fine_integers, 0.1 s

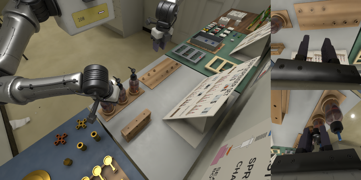R 499 -213 179, -15 21 -97, -80 -60 -1, 22. L 434 164 231, -8 -1 -100, 26 96 -3, 32. Base. Camera 789 -329 608, -47 41 -78, 69 73 -3
49890,-21327,17909,-26862,13407,3425,2204,43430,16428,23068,-4089,-30315,271,3201,0,0,0

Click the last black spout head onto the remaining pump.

48565,-21301,20740,-28916,9096,3838,19,43437,16468,23060,-4086,-30302,268,3201,-2,2,-1
